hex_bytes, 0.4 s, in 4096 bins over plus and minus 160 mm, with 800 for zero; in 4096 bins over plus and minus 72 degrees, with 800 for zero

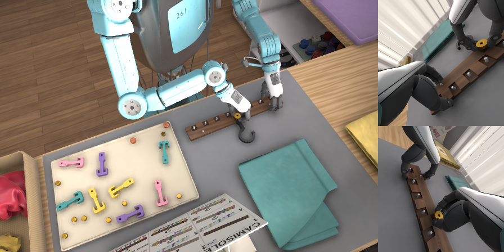R 146 849 521, 1 100 0, 84 -1 -54, 16, tips 15 31 124, 24 61 125, 6 62 124. L 274 864 591, 0 100 0, -38 0 93, 50, tips 16 -15 124, 21 -79 125, 5 -80 125. Base. Camera 880, -4 87 49, 100 5 0

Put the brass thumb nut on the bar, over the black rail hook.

800800800800800800C6D7C769188181E8C183F8078B083E800800800800800800A28800800800800800800800800800800800800
